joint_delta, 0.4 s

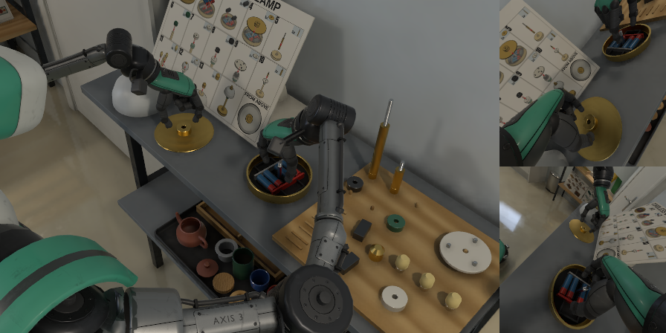R joints 79 38 -60 79 96 -76 -45, 586 -116 39, 1 0 -100, 19 98 0, 35, tips 15 12 124, 14 80 125, 6 44 67, -10 41 59, -22 41 53. L joints 64 45 -48 103 60 -72 12, 577 143 25, 0 0 -100, -85 53 0, 29, tips 15 -17 124, 15 -77 125, 6 -44 75, -10 -40 66, -21 -39 59. Torso joints 195. Base. Camera -13 -540 770, 55 45 -71, 64 -77 1

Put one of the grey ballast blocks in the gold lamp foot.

R510582506575474533640500t500499500i500501500m500500507r500500505l500499504 L499500499499500501499500t500500500i500500500m500500500r500500499l500500500 B500500500
